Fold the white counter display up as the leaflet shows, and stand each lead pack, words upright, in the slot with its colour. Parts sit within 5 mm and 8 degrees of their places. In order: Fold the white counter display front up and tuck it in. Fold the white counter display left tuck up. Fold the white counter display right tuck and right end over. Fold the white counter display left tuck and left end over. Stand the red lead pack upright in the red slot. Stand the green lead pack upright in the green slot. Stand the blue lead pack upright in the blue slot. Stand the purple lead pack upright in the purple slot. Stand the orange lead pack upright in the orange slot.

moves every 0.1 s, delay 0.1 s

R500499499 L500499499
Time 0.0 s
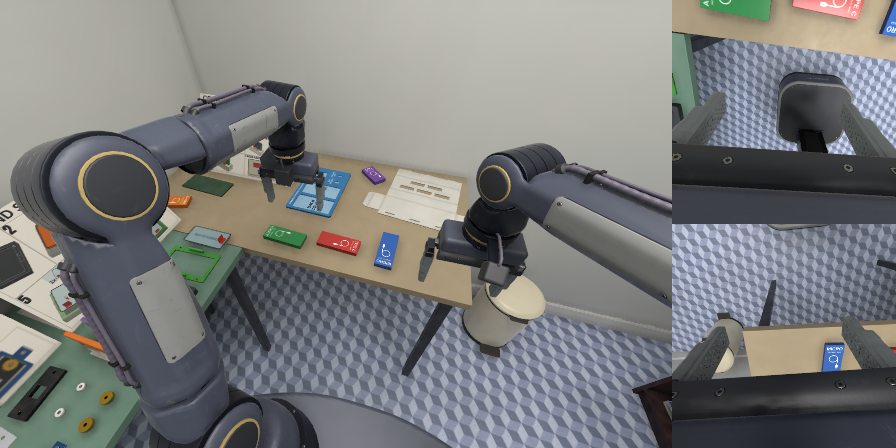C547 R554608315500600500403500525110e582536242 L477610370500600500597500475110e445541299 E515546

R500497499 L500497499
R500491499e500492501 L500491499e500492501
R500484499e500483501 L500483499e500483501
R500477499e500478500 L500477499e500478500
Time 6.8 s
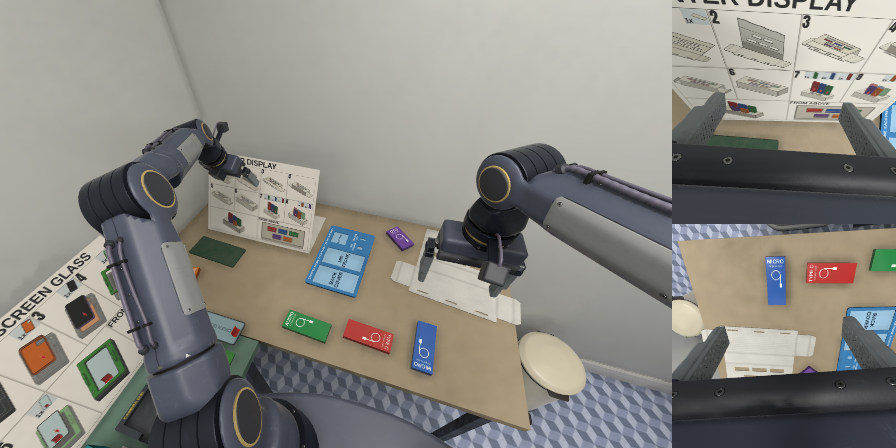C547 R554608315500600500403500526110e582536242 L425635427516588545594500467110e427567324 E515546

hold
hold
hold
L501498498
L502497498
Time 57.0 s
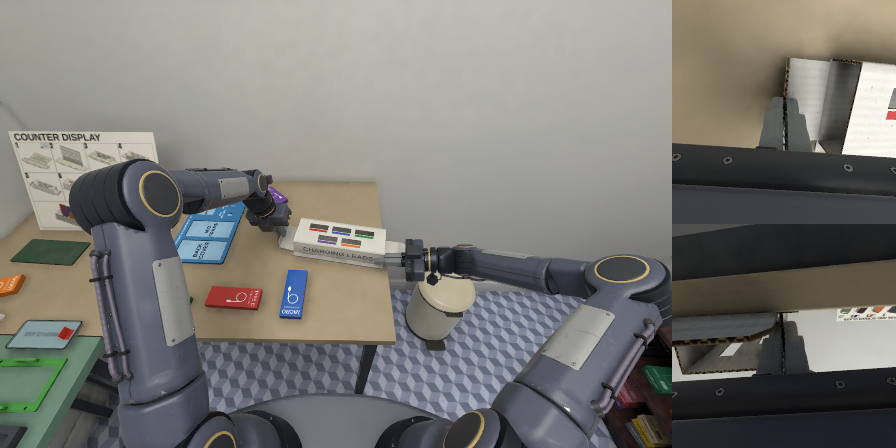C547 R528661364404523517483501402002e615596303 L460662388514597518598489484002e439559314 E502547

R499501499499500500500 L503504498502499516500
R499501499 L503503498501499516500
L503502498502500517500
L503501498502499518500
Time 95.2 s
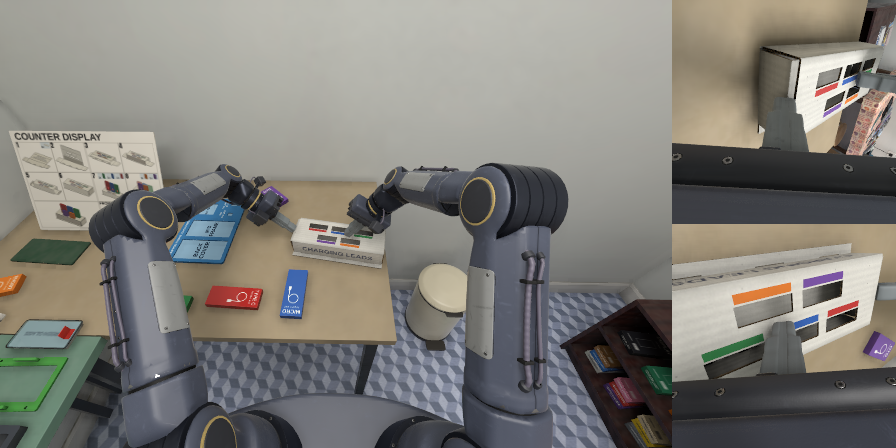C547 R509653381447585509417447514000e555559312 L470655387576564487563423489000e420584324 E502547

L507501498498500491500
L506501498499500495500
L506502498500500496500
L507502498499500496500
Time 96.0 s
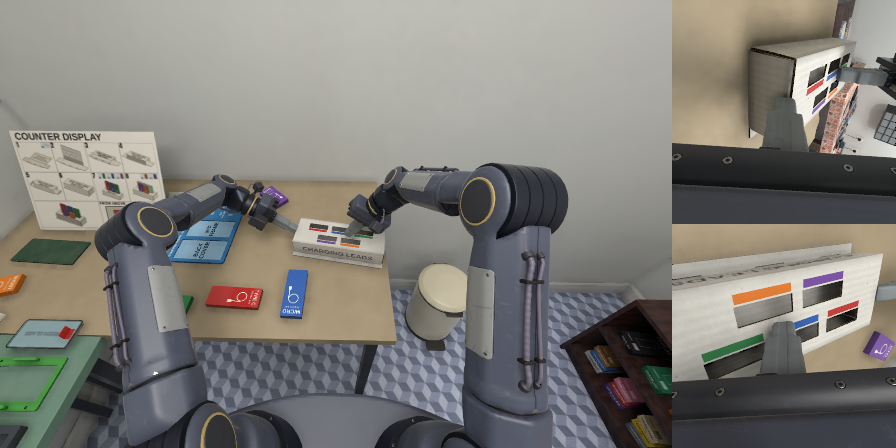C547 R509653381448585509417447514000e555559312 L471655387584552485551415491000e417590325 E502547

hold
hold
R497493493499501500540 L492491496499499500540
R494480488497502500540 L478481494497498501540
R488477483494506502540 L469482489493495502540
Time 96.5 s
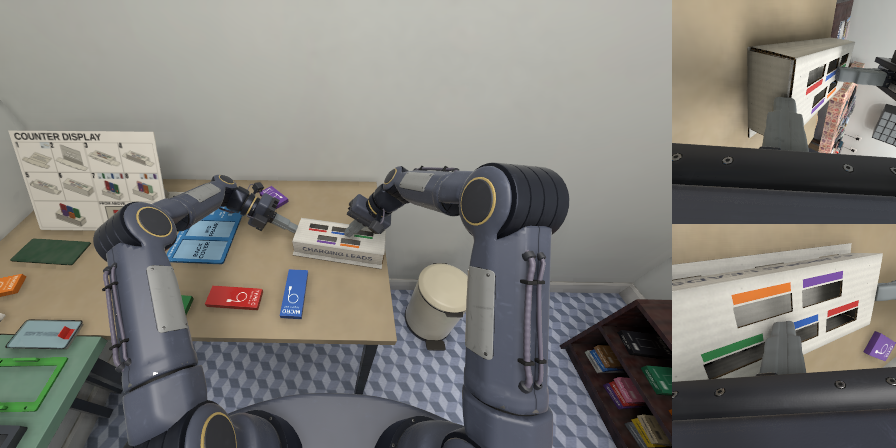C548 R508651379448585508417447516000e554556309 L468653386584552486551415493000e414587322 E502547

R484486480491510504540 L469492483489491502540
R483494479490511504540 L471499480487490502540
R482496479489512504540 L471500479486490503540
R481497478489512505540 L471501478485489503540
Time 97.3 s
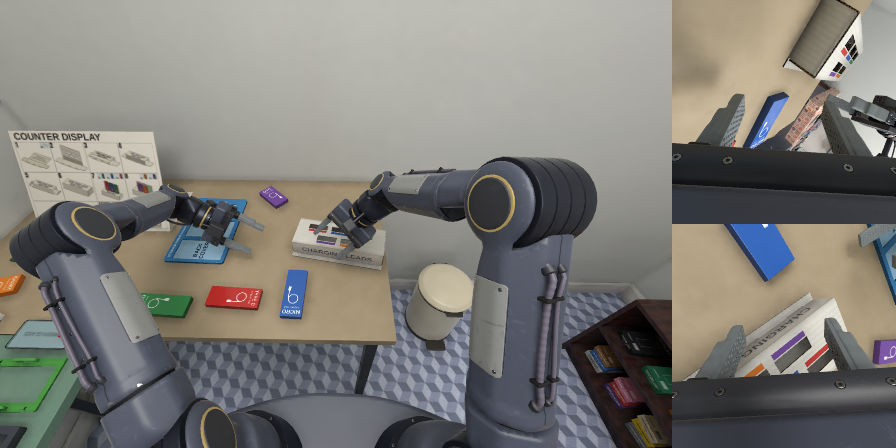C548 R493644362440580501434450556076e550550302 L442650370584554490553425540076e403576310 E502547

R473503483489512505500 L470501478486490503500
R471504484489512504500 L470501479486490503500
R471505485490512504500 L471501479486490503500
R471505485490511505500 L471501478486490503500
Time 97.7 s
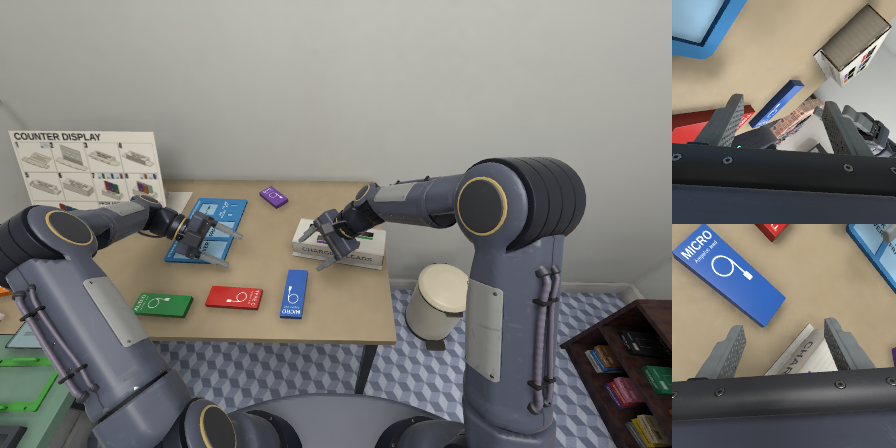C548 R481646355435576500449457574076e546550302 L429651361583555492547438562076e400573304 E502547

R471506485489511505500 L471501478486490503500
R471506485489512505500 L471502478486489503500
R470505485490512504500e485504502 L472502479487490503500
R470506485489512504500e484505503 L471502478486490503500
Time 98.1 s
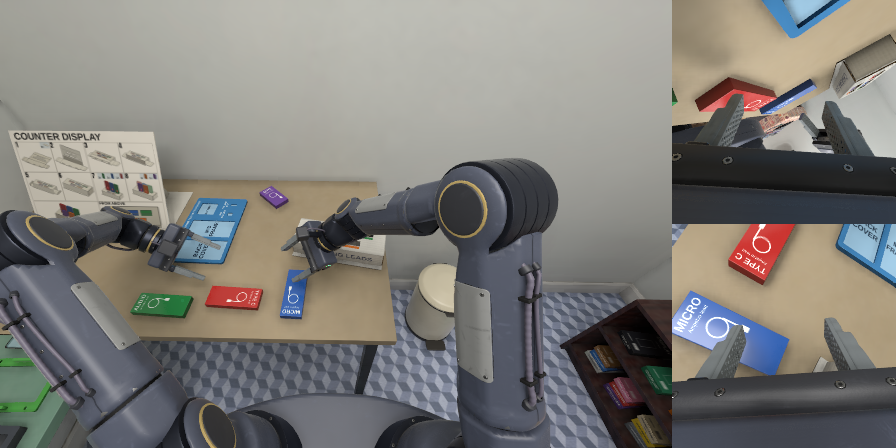C548 R467649349430571500467467588076e541552303 L416652352582557494538455581076e398571300 E502547

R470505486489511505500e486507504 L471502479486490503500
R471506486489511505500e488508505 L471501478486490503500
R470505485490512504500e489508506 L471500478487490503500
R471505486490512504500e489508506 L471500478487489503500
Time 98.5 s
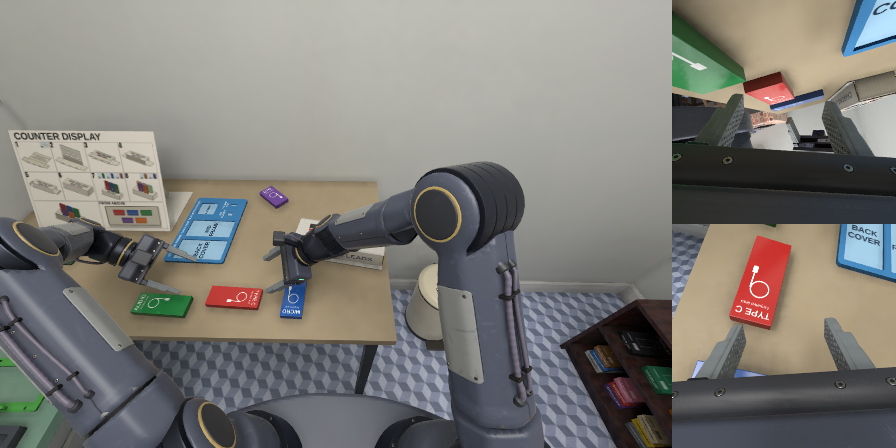C548 R454652343426567501485482597076e535555305 L403653342581559494525475593076e395571297 E502547

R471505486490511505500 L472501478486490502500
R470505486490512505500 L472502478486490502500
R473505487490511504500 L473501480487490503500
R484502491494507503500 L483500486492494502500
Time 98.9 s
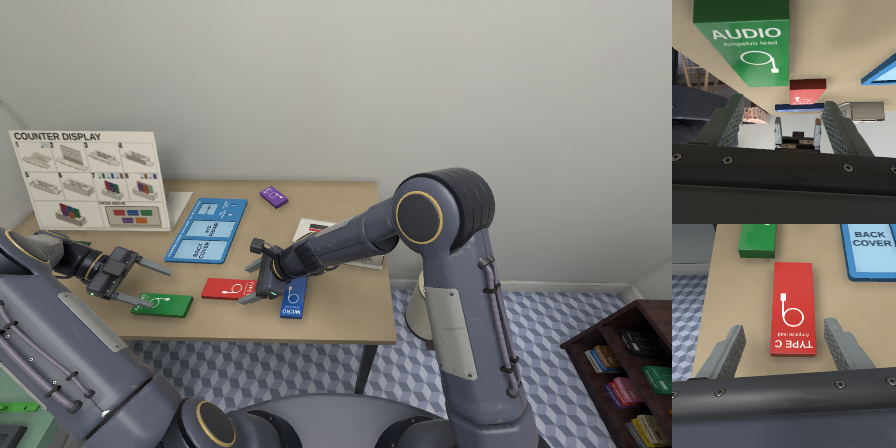C547 R441654337422562504503497600076e531559309 L390654333579561494510496599076e392573295 E502547

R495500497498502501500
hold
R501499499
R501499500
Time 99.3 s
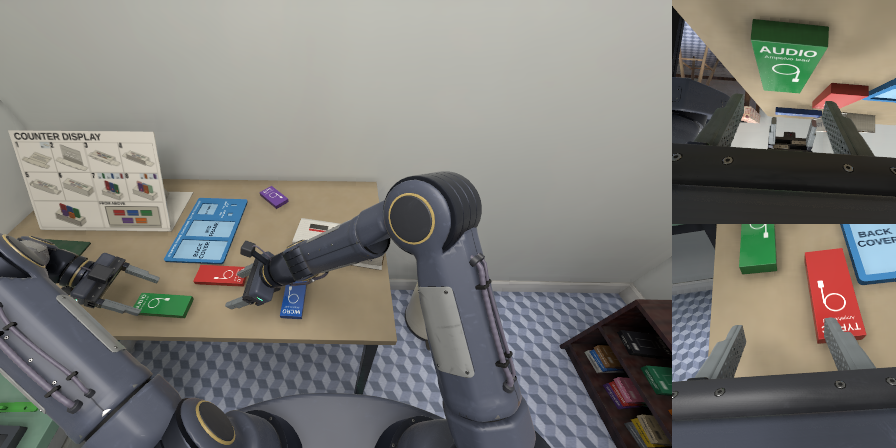C547 R438655336421562505507501600076e531560309 L387654331579561494507500600076e392574295 E502547

R497500505 L501502499
R492501510 L501506499
R490501512 L501507499
R491500513501499500500 L501507499
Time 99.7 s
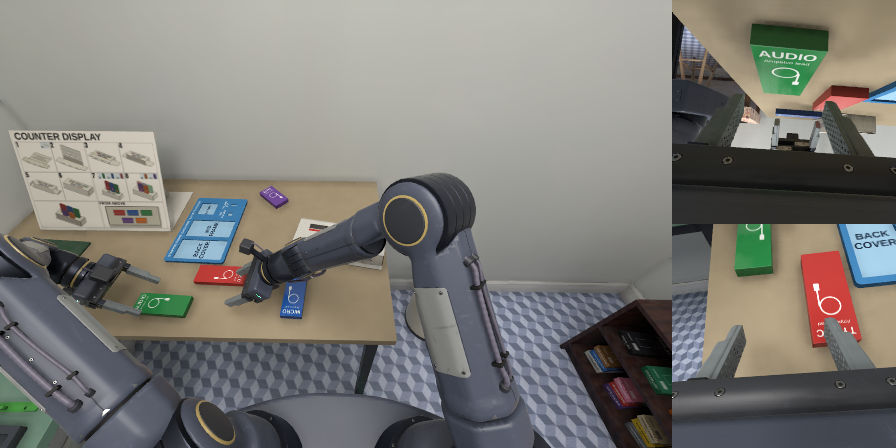C547 R435655339421562505507501600076e527562309 L387656331579561494507500600076e391575295 E502547

R492501513 L501506499
R491501513 L501506499500499501500
R491503512 L501506499
R493505511 L502507499
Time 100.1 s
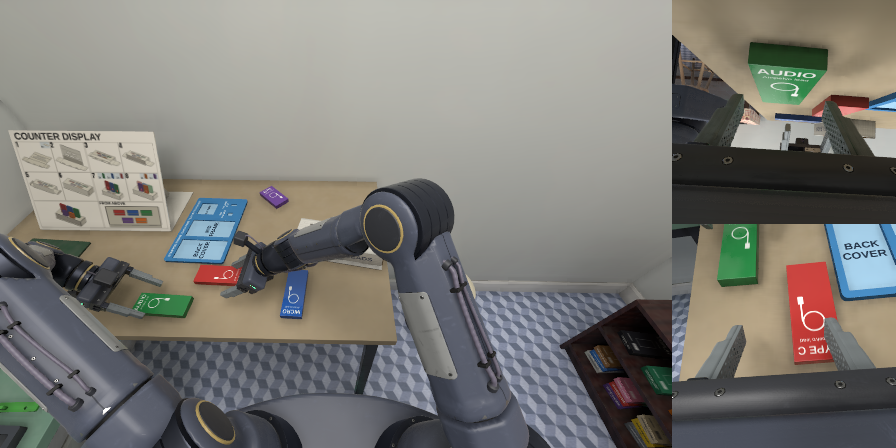C547 R431656345421562504506500600076e522565309 L387659331579562495507500600076e391576295 E502547

R494509508500499501500 L502507499
R496512506 L501506498
R499515503501500500500 L501506498
R500514500 L501506498
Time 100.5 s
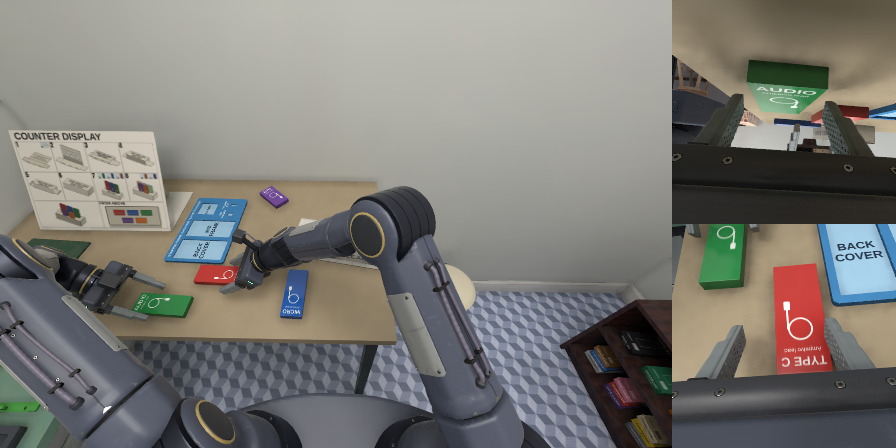C547 R429661349421561504505500600076e519570312 L388663331579562495506500600076e390578296 E502547

R502512499 L501503499
hold
hold
hold
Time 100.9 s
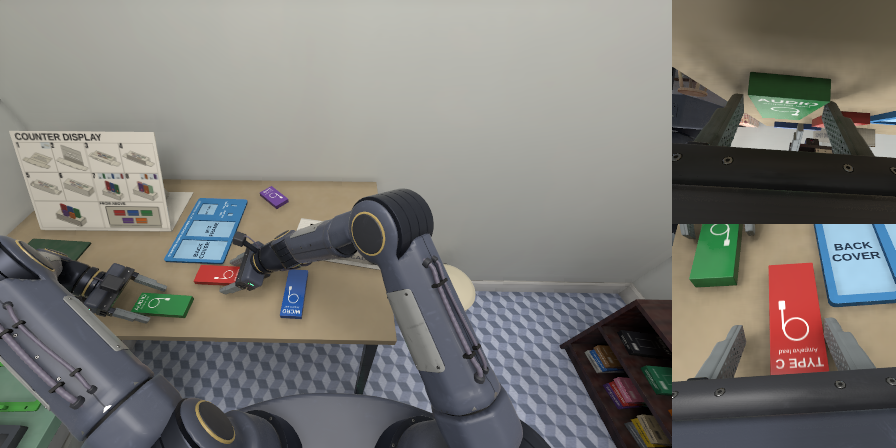C547 R428662350420560506505497600076e520571314 L387664331579562495506500600076e390579297 E502547

R503502497 L501499499500500500495
R502494497
R501493497
L501498499
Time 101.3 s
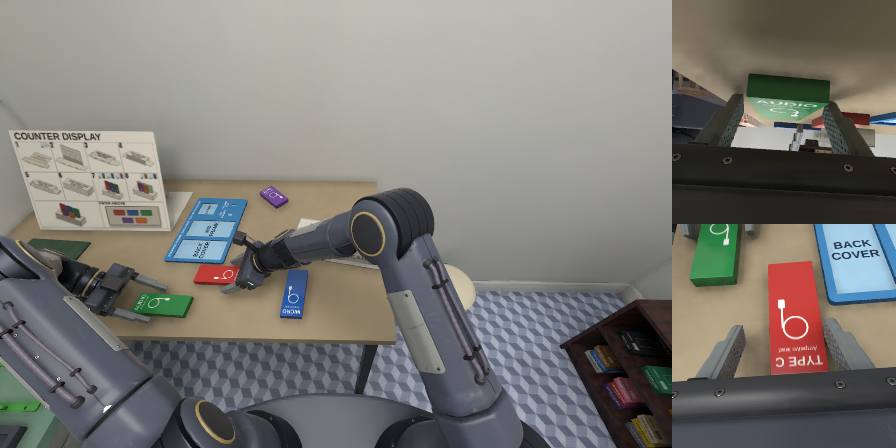C548 R428660349421561505505499600076e520569312 L388664331579562495506500600076e390578296 E502547

R502498498499500500500 L501499499500500500495
hold
L501499499500500500495
hold
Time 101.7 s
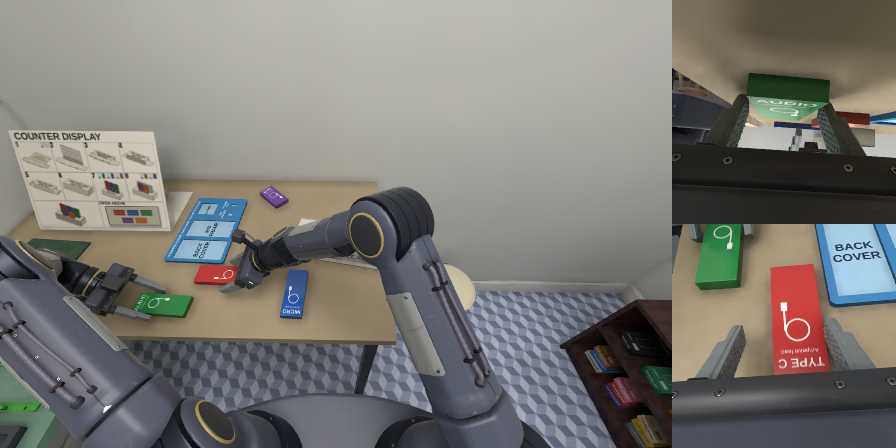C547 R428660349421561504505500600076e520569312 L388664331579561495506500600061e390579296 E502547

L501499499500500500495
hold
L501499499500500500495
hold
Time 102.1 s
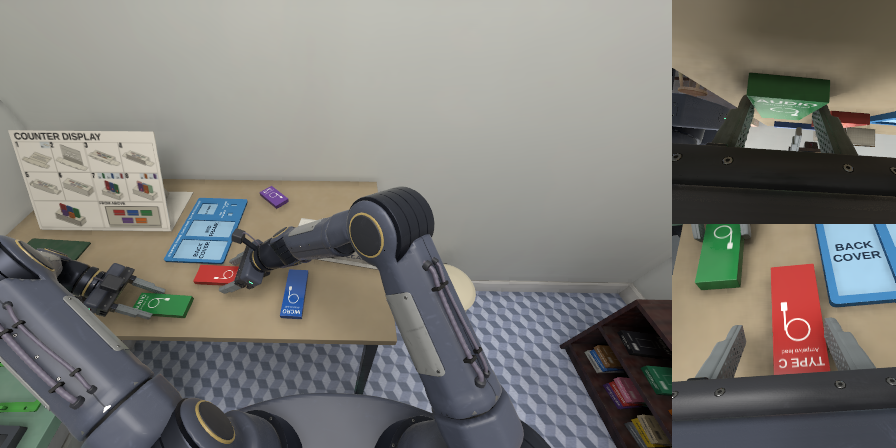C547 R428660349421561504505500600076e519569312 L388664331579561495506501600054e390579296 E502547

L501499499501500500495
hold
L500499499500500500495
hold
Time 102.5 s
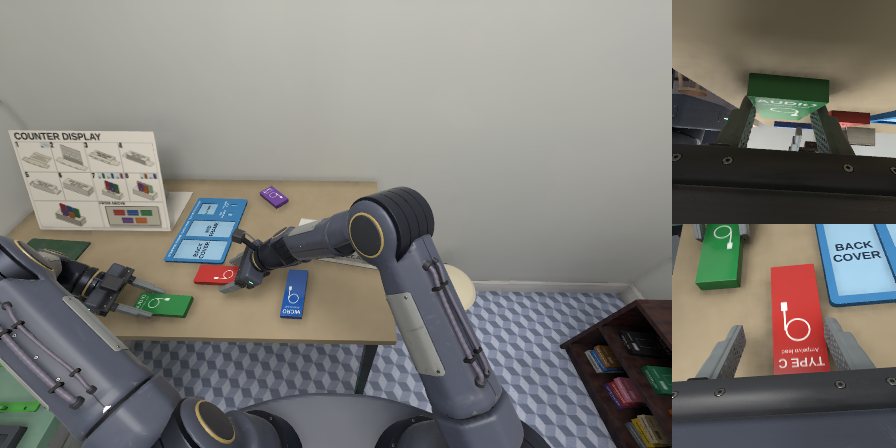C547 R428660349421561504505500600076e519569312 L388664331579561495506500600052e390579296 E502547

L501499499500500501504
hold
L501499499500500500500
R499499501500500500495
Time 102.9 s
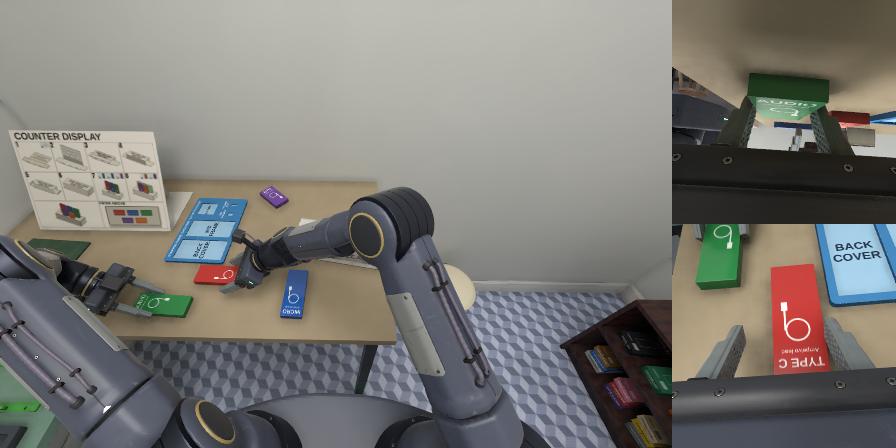C547 R428660349421561504505500600076e519569312 L388664331578562495507500600052e390578296 E502547

R496499505
R494500507
R495502507500501500496
R497504505
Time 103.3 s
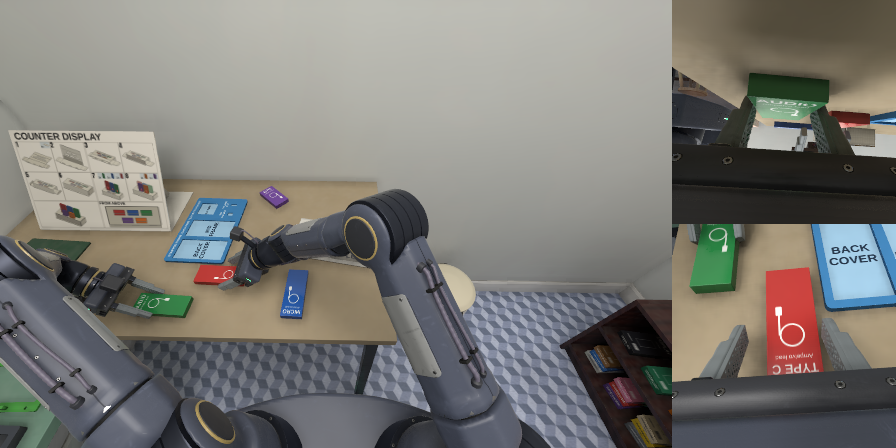C547 R426660351421561504505500600069e517571312 L388664331579561495506500600052e390578296 E502547

R499507502500500500500
R501508500
R501507499
R501504499
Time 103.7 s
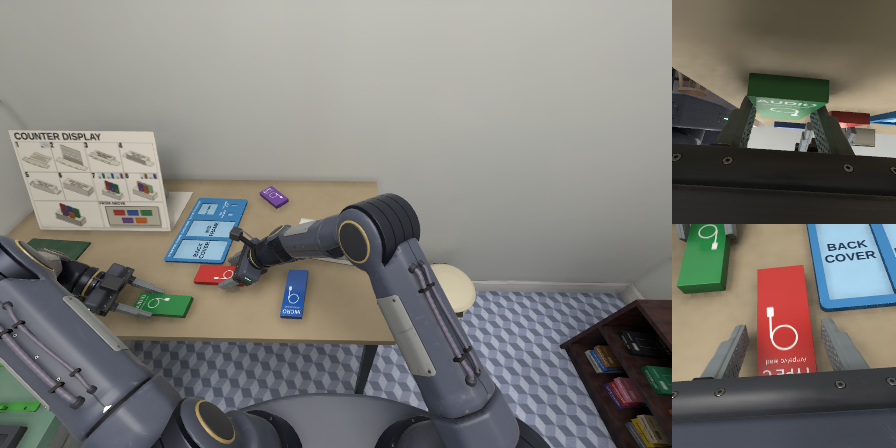C547 R426663352421562504505500600069e516574313 L388664331579562495507500600052e390578296 E502547

hold
hold
hold
R501499499500500500495
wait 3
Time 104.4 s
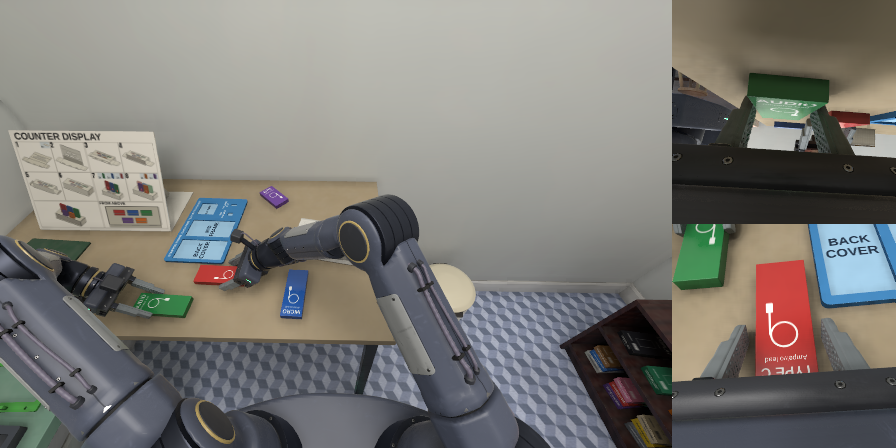C547 R426664352421562504505500600069e516574313 L388664331579562495506500600052e390578296 E502547

R500499499500500500495
R501499499500500500495
R501499499500500500495
R501499499500500500495
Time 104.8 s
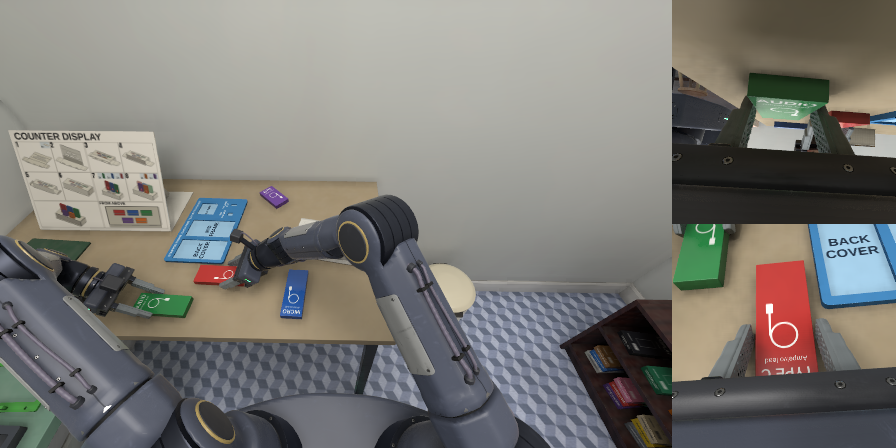C547 R426664352422562504505500600057e516574313 L388664331579562495506500600052e390578296 E502547

R501499499500500500495
R501499499501500500495
hold
R501499499500500500495
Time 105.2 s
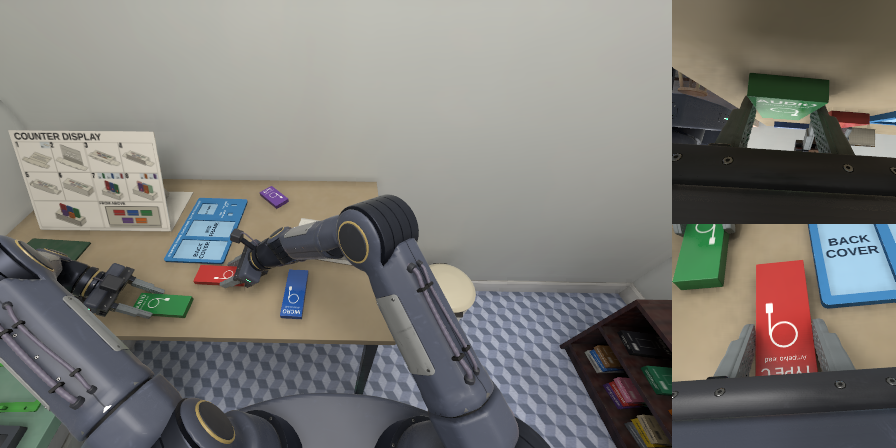C547 R426664352422562504505500600053e516574313 L388664331579562495506500600052e390578296 E502547

hold
R500499499500500500504
hold
R501499499
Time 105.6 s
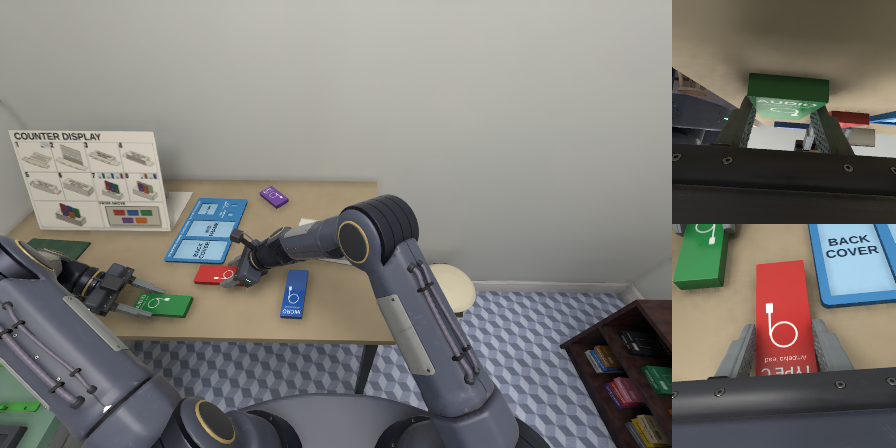C547 R426664352422562504505500600052e516574313 L388664331579562495507500600052e390578296 E502547

hold
R502491500501499500500
R504476501502498498500
R508470502504496495500
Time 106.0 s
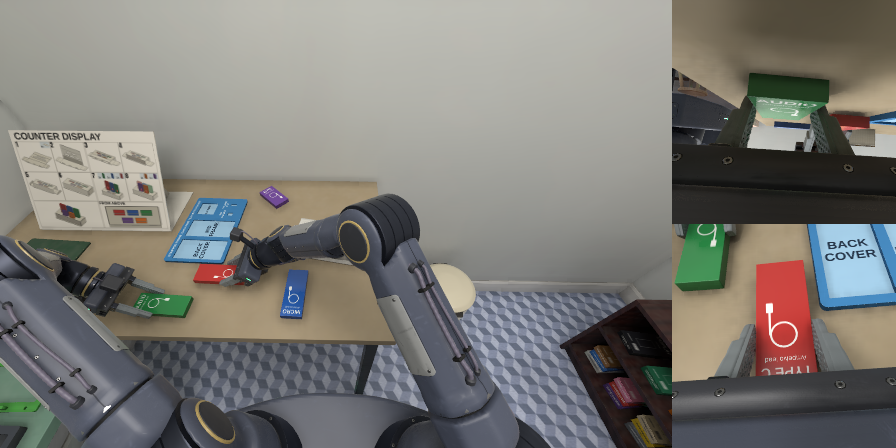C548 R426660353422563504504499600052e516571311 L388664331579561495507500600052e390578296 E502547

R512477505507493492500 L501499499
R515484507508491490500
R517486508509490488500
R517487507509491488500
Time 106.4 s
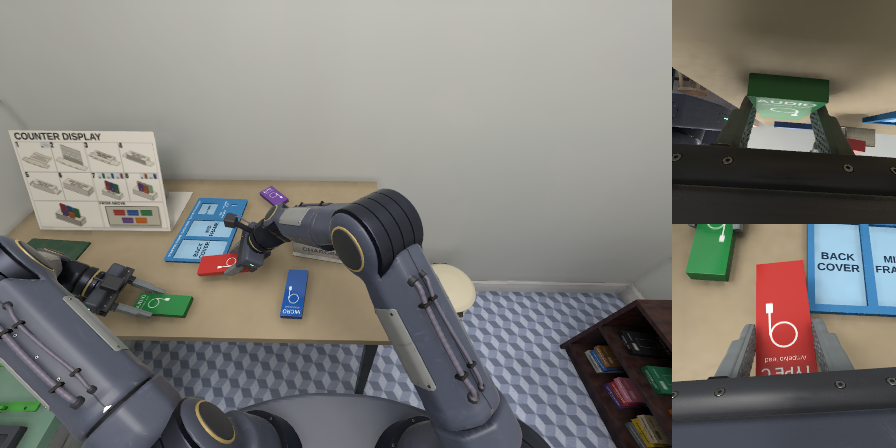C547 R432652356432573502491488599052e513564303 L388664331579561495507500600052e390578296 E502547

R517487507509491488500
R517487508509490489500
R517487508509490489500
R517486508509490489500
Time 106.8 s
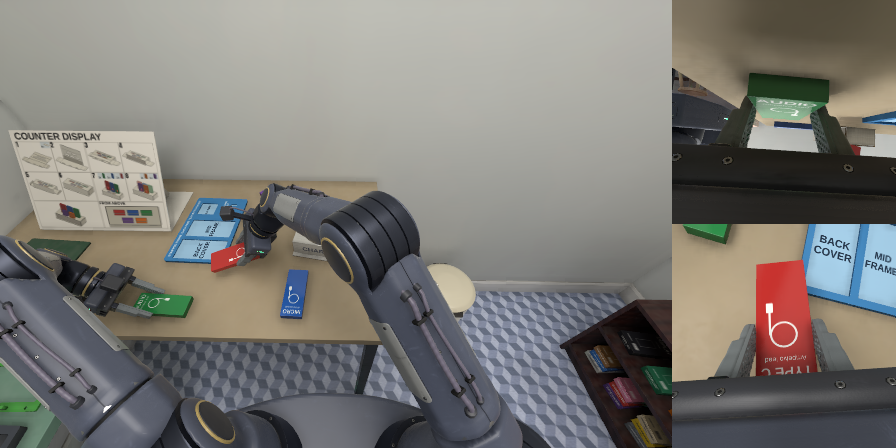C547 R439646360445583504473478594052e510562299 L388664331579561495507500600052e390578296 E502547

R517485508509491489500
R517486508509491488500
R516486508509490488500
R516486508509490489500
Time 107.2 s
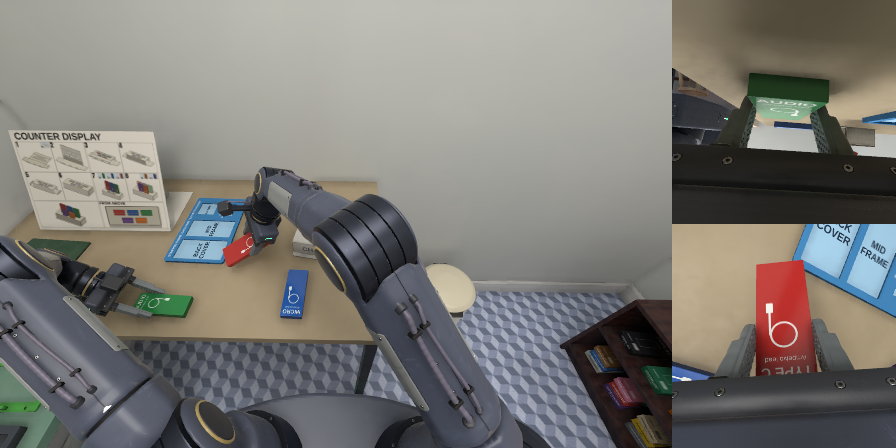C547 R446640364459591509456472585052e509560295 L388664331579561495506500600052e390578296 E502547

R517486508509491489500e493498491
R518486508510490489500
R517487509510490488500
R519489510509490488500
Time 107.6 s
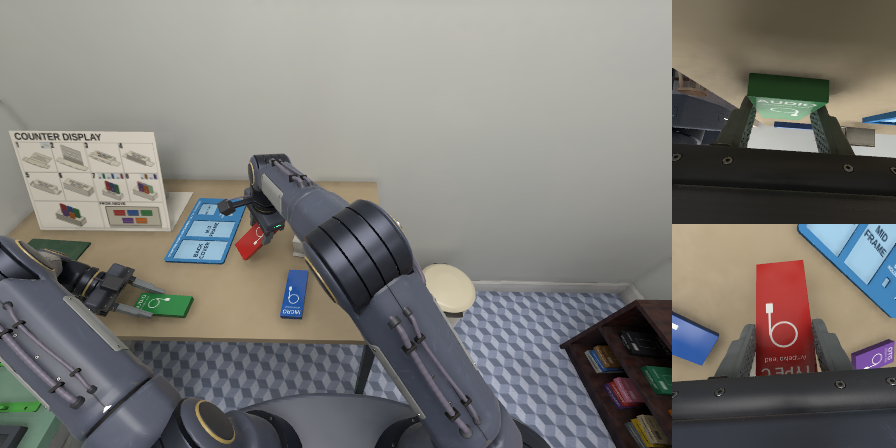C547 R453635368473595517439469573052e507559291 L388664331579561495506500600052e390579296 E502547

R520492510509491489500
R522495510509491489500
R523497510509490488500
R524498511509490488500
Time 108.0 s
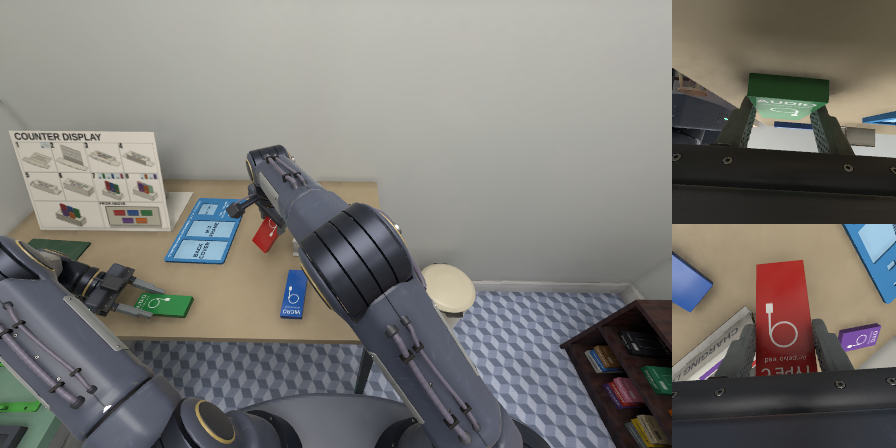C547 R462633373486595527424473559052e506558289 L388664331579561495507500600052e390579296 E502547

R524498512509490489500
R524498512509491489500
R523497512510491489500
R521497511510491489500
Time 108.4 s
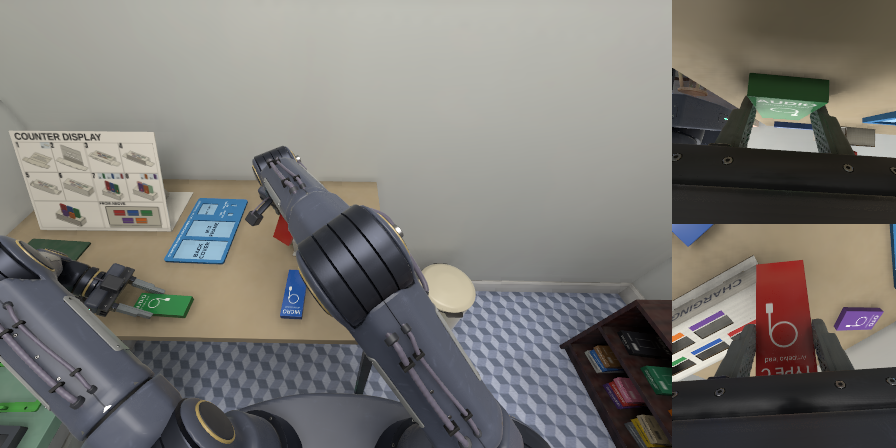C547 R472632378498592539412479543052e506556287 L388664331579561495507500600052e390579296 E502547

R522497510509490489500
R522497511509490489500
R523497512509491488500
R522496511509491488500
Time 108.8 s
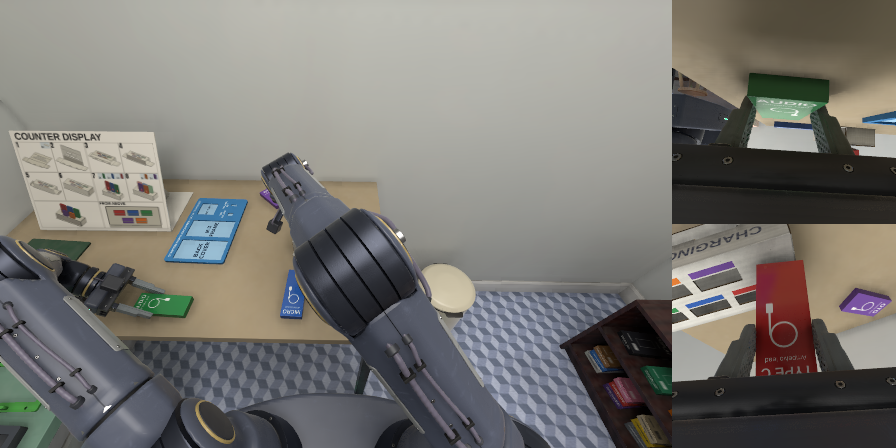C547 R482631384506585552404491528052e505555284 L388664331579561495506500600052e390579296 E502547

R522497511509490489500
R518497508507493492500
R509498503504497496500
hold
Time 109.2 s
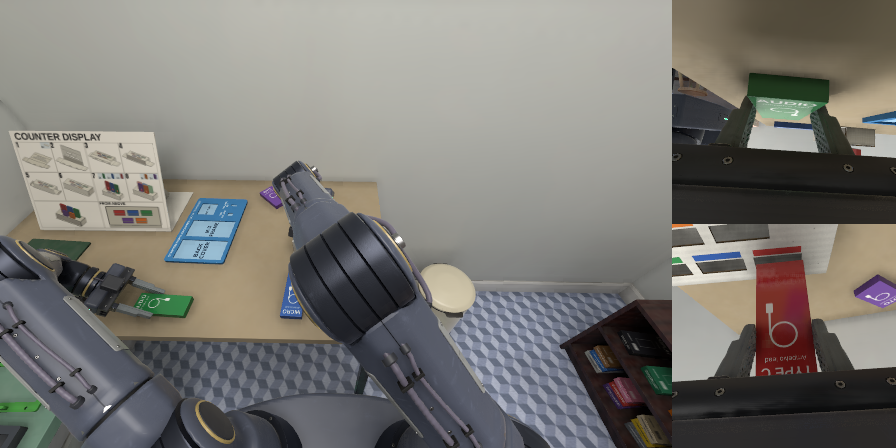C547 R488630387511579560402500517052e505555283 L388664331579561495507500600052e390579296 E502547

hold
hold
R501500499
R501502500500501500500
R501504500500502500500
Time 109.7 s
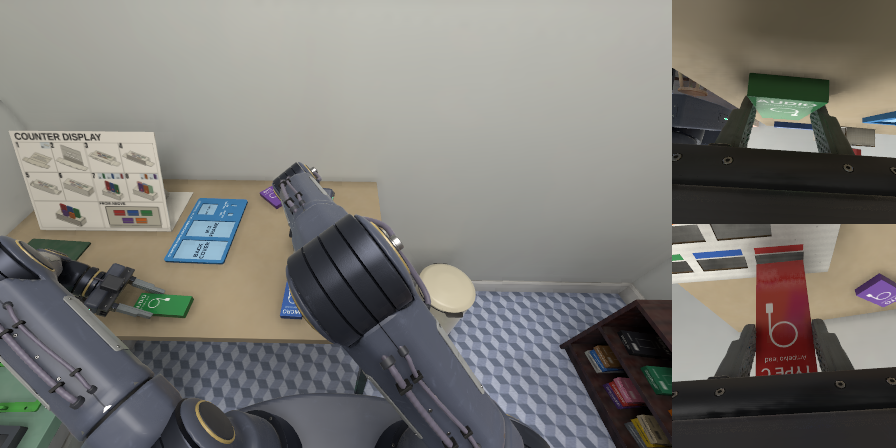C547 R488631388511579560402500518052e504555283 L388664331579561495506500600052e390579296 E502547

R501504500
R501504499
R501504499
R501504499
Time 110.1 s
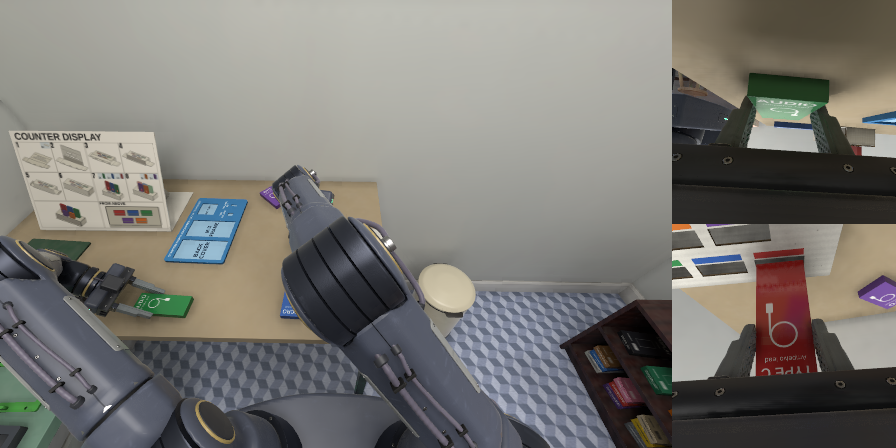C547 R488633388512579560402500519052e503556283 L388664331579561495507500600052e390579296 E502547

R501504499
R501499499
hold
R501499499
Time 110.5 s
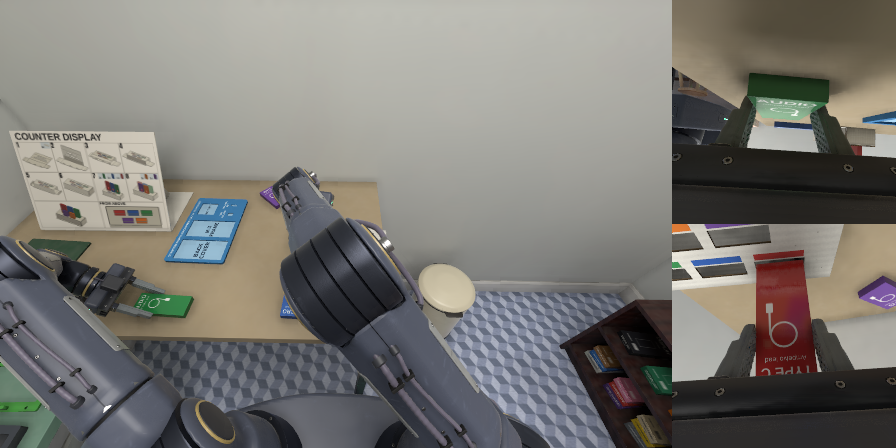C547 R488633388512579560402500519052e503556283 L388664331579561495507500600052e390579297 E502547

hold
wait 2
R501499498
R501499497
hold
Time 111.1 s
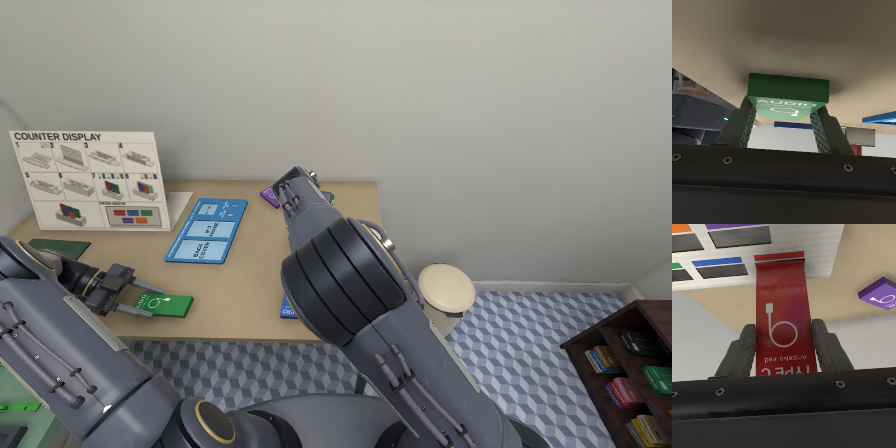C547 R488633387512579560402500519052e503556283 L388664331579561495507500600052e390579296 E502547

R501501498
R501503499
R500504499
R500504499
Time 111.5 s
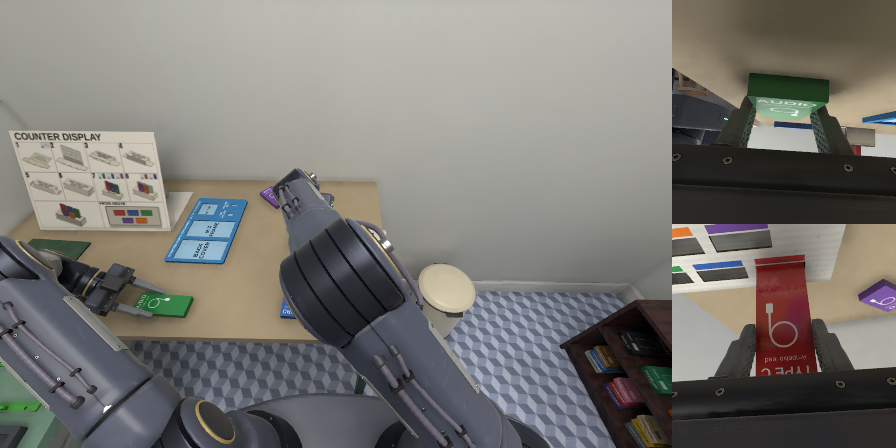C547 R488635387512579560402500519052e503557283 L388664331579561495507500600052e390579296 E502547

R501504499
R502505499
R501505499
R501505499
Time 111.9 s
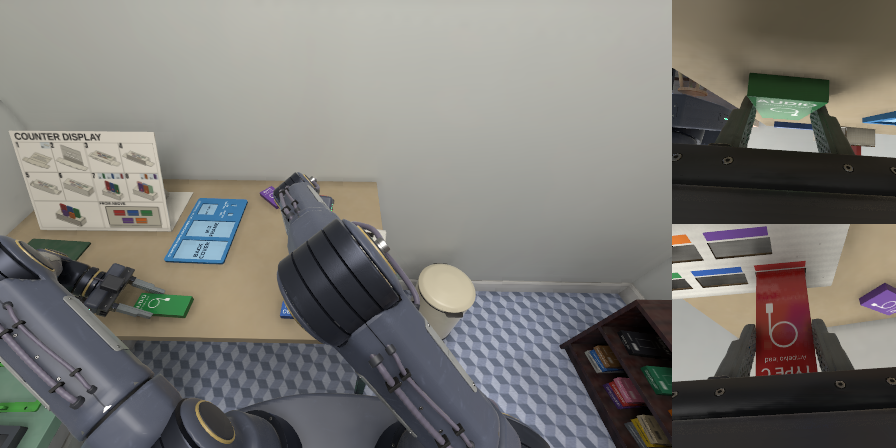C547 R488637387512579560402500519052e502557284 L388664331579561495507500600052e390579296 E502547

R501505499
R501505499
R501505499
R501505499
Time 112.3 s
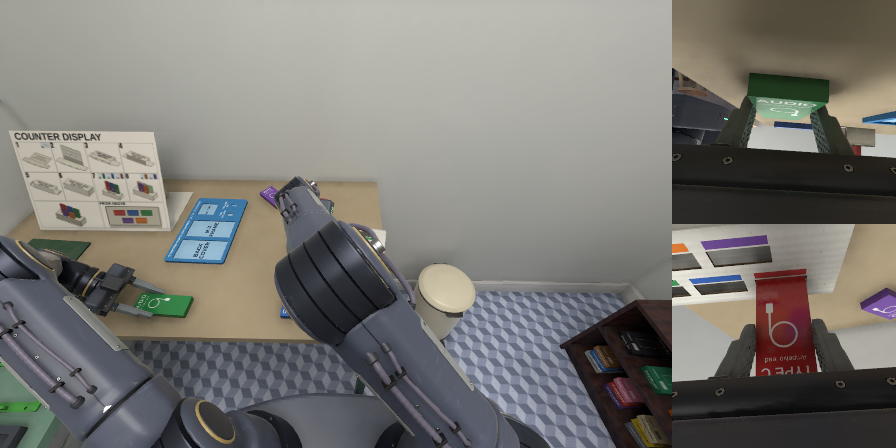C547 R488640387512579560402500519052e501559284 L388664331579561495507500600052e390579296 E502547

R501505499
R501504499
R501504499
R501505499
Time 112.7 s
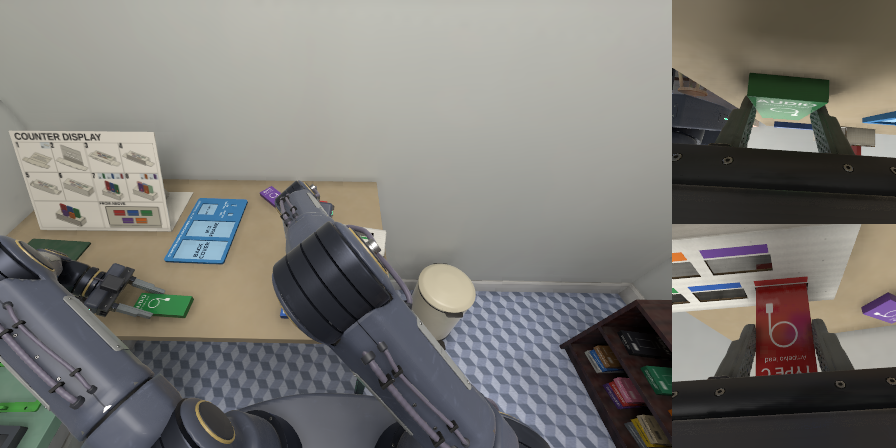C547 R488642387512579560402500519052e500560285 L388664331579561495506500600052e390579296 E502547

R501505499
R501504499
R501503499
R501502498
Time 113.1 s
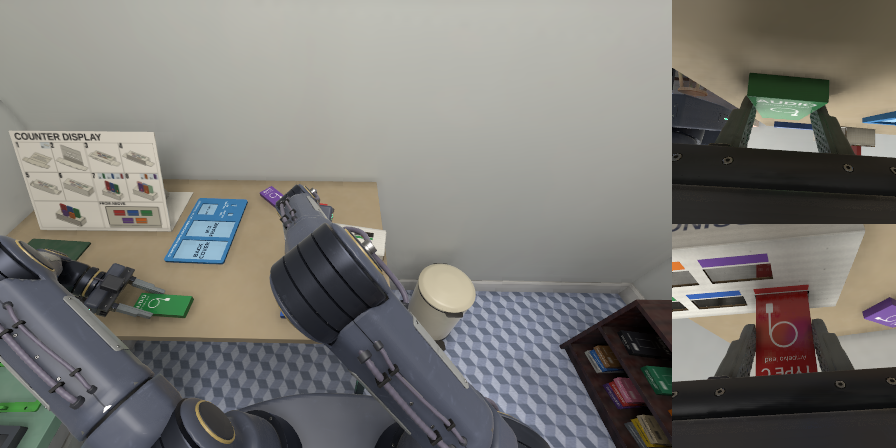C547 R488644387512579560402500519052e500561285 L388664331579561495507500600052e390579296 E502547

R501501498
R500501499
R501502499
R501502499
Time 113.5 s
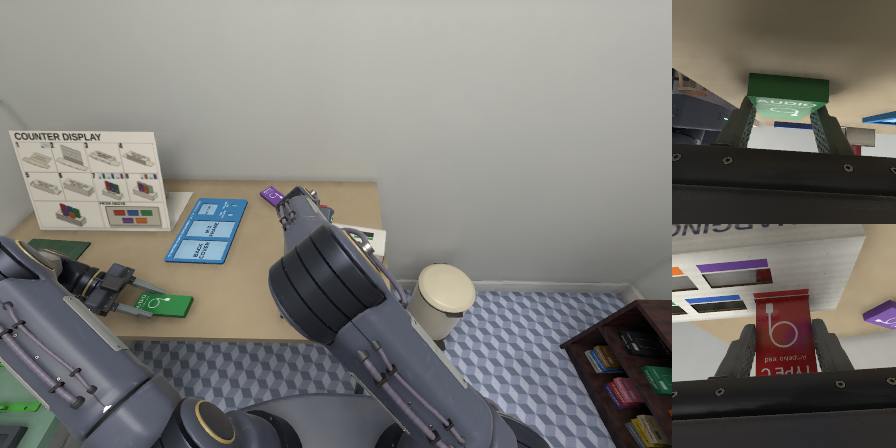C547 R488645387512579560402500519052e499561285 L388664331579561495506500600052e390579296 E502547

R501501499
R501501499
hold
R501502500
R501499499
R501499499
hold
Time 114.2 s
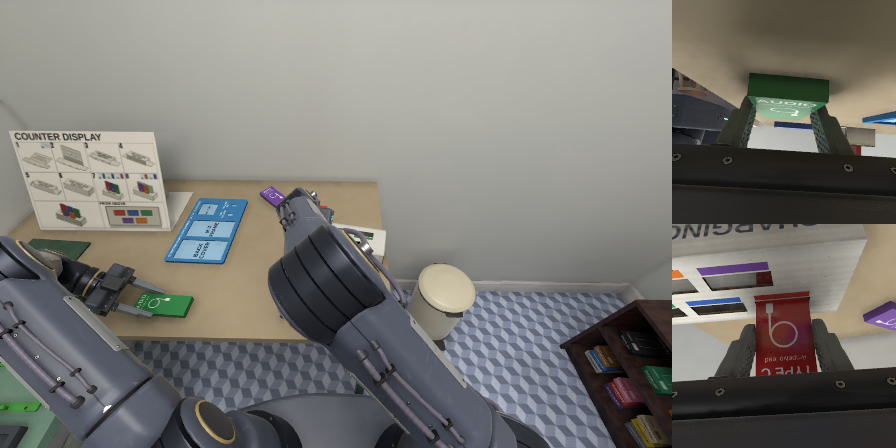C547 R488646387512579560402500519052e499561285 L388664331579561495507500600052e390579297 E502547

hold
hold
hold
R501499499500500500524
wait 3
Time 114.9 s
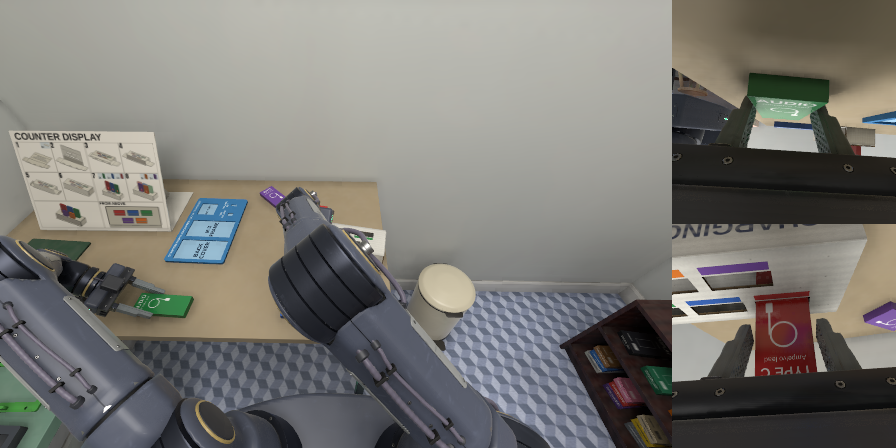C547 R488646387512579560402500519075e499561285 L388664331579561495507500600052e390579296 E502547

hold
hold
Re503499503
Re510495507
Re515493511
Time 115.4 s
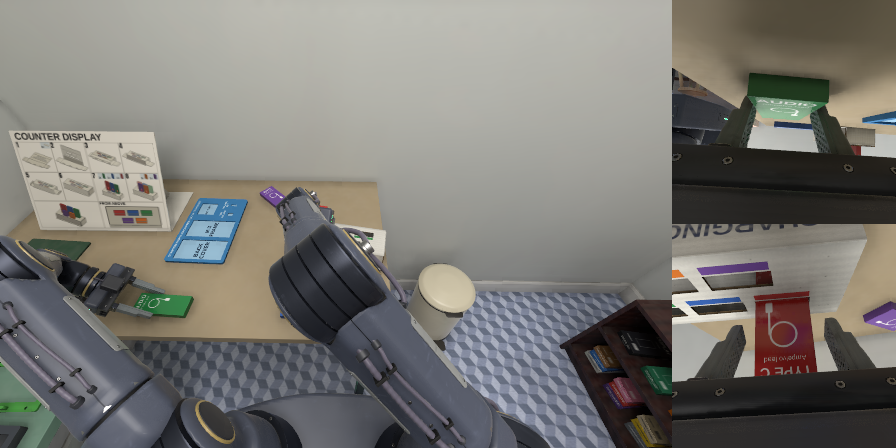C547 R488646387512579560402500519076e501560287 L388664331579561495506500600052e390579296 E502547

Re517493512
Re518494513
Re519495513
Re519496513
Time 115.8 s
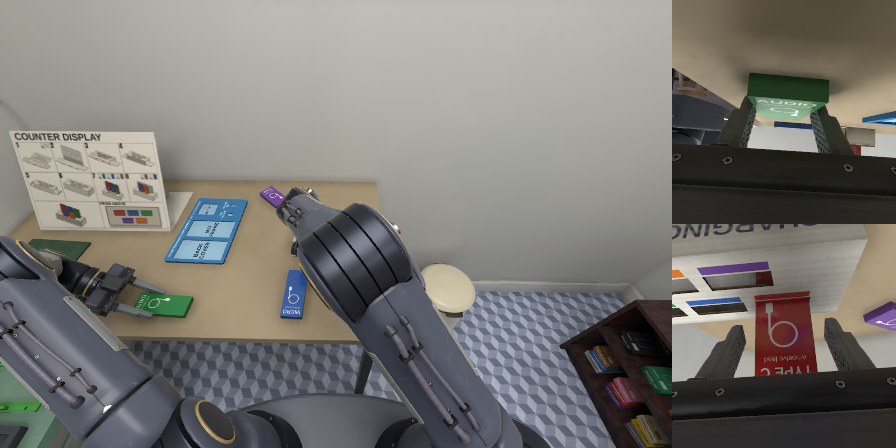C547 R488646387512579560402500519076e509557292 L388664331579561495507500600052e390579296 E502547

R501500499e519497514
Re520498515
R500494493e518495507
R497481481e513486491
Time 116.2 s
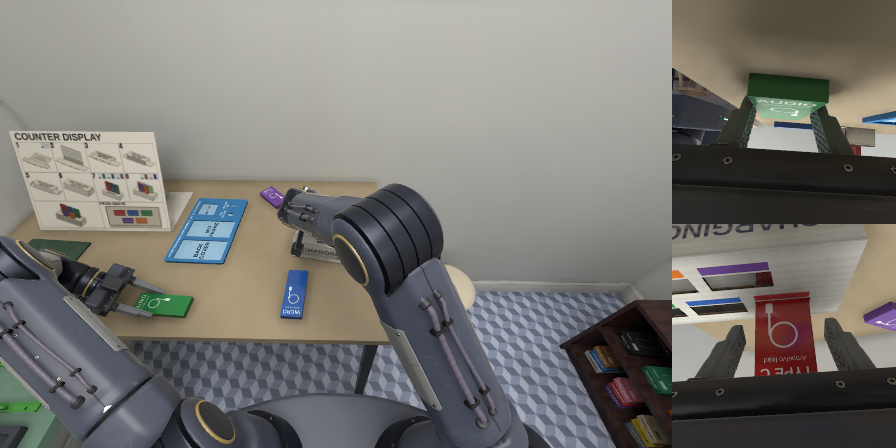C548 R488646387512579560402500519076e517555296 L388664331579561495507500600052e390579296 E502547

R494478469501499500500
R492491461501498500500
R491505459501497500500
R491511458502497500500
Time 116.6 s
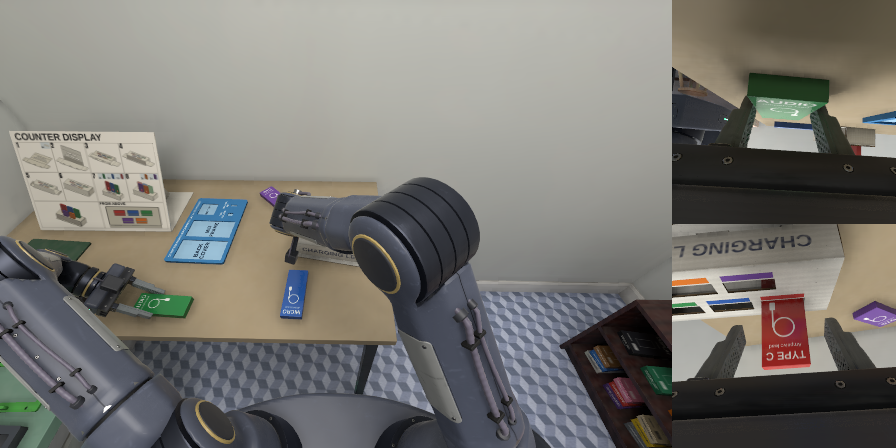C547 R485640373510578561401500517076e517548285 L388664331579561495507500600052e390579297 E502547

R491512460502498500500
R491512459501498500500
R491512459501497500500
R491512459501497500500
